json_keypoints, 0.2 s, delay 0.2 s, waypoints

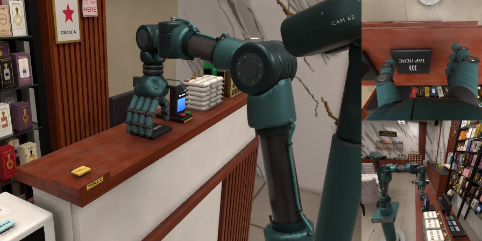R 484 -124 47, 0 0 -100, 0 100 0, 124, tips 0 -72 144, 35 70 147, 12 70 147, -12 70 147, -35 70 147. Camera -76 679 386, 47 -82 -32, -86 -51 3
{"arm": {"points": [484.1, -124.2, 167.1, 484.3, -196.3, 47.3, 484.3, -52.5, 47.0], "thumb": [0.0, -72.4, 144.2], "index": [34.5, 69.6, 146.7], "middle": [11.5, 69.6, 146.7], "ring": [-11.5, 69.6, 146.7], "little": [-34.5, 69.6, 146.7]}}

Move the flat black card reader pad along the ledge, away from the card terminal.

{"arm": {"points": [504.2, -150.6, 167.1, 504.3, -222.7, 47.3, 504.3, -79.0, 47.0], "thumb": [0.0, -72.5, 144.1], "index": [34.5, 69.5, 146.6], "middle": [11.5, 69.5, 146.6], "ring": [-11.5, 69.5, 146.6], "little": [-34.5, 69.5, 146.6]}}
